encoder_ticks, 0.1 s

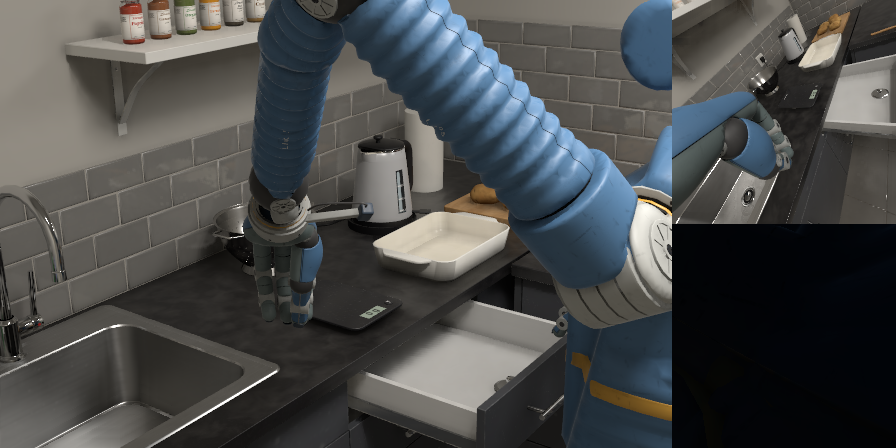R joints 34 60 48 137 -92 110 -72, 316 -278 917, 85 2 -53, 53 1 85, 37, tips 27 44 198, 37 106 200, 7 106 199, -22 106 194. L joints 152 28 11 124 39 -5 -94, 579 199 1092, 5 -5 -100, -69 72 -7, 0, tips 26 -70 196, 37 -87 200, 8 -82 198, -22 -85 194. Torso joints 331. Camera -344 1253 1727, 59 -74 -33, -79 -62 -3
2436,2731,2597,3605,996,3304,1229,37,27,44,198,37,106,200,7,106,199,-22,106,194,3772,2365,2178,3461,2491,1993,979,0,26,-70,196,37,-87,200,8,-82,198,-22,-85,194,331

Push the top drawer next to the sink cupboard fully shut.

2338,2713,2669,3522,1023,3279,1283,36,27,44,198,37,106,200,7,106,199,-22,106,194,3774,2362,2177,3460,2492,1991,980,0,30,-94,187,36,-70,193,8,-78,196,-22,-85,194,330
